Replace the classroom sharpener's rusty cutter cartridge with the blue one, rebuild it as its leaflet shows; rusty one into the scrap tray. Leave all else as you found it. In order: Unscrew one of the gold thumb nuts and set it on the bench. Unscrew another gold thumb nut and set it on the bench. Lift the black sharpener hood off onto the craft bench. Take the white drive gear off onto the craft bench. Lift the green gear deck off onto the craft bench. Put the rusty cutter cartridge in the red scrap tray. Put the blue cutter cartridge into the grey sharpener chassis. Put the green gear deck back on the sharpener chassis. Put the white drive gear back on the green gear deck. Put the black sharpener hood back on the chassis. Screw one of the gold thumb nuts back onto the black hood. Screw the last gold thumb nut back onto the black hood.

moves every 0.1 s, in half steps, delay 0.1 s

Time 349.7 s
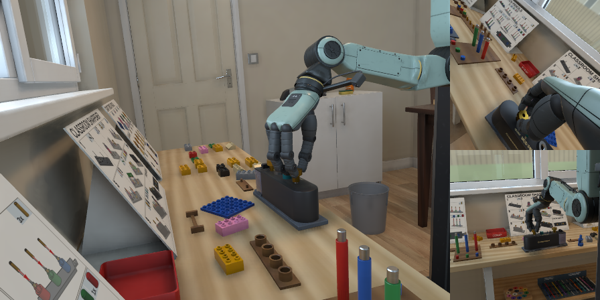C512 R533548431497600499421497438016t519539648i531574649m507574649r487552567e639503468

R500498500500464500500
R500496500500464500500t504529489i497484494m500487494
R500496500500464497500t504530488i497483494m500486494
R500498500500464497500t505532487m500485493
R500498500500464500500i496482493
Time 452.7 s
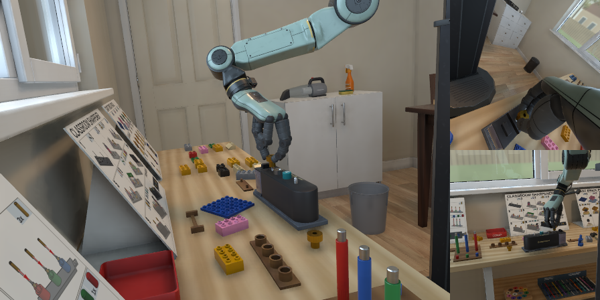C512 R524546460501600498572497430016t518540648i530575649m508577650r487552567e580461472

R500484500t503532486m499482491
R500484500
R500484500
R500486500
R500490500
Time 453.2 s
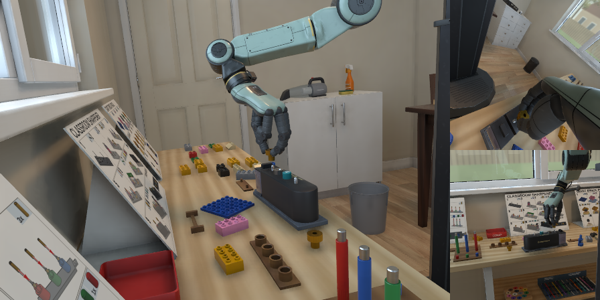C512 R524542460501600498572498430016t518540648i530575649m507576649r487552567e581462472

hold
hold
hold
R503500489500508500500
R505500476500516500500
R508500465500526500500
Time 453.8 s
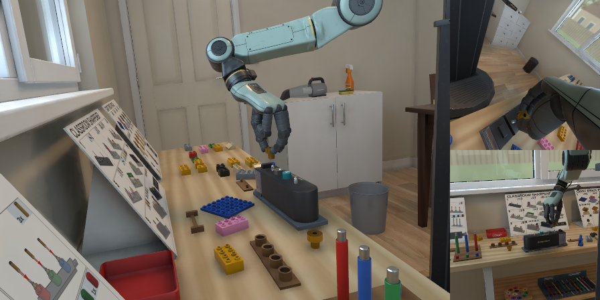C512 R524541459501600498570497428016t518540648i530574649m507576649r487552567e582463472

R508498456500532500500
R509500452500534500500
R508500451499536501500
R509500452499536501500
R511500451499536501500
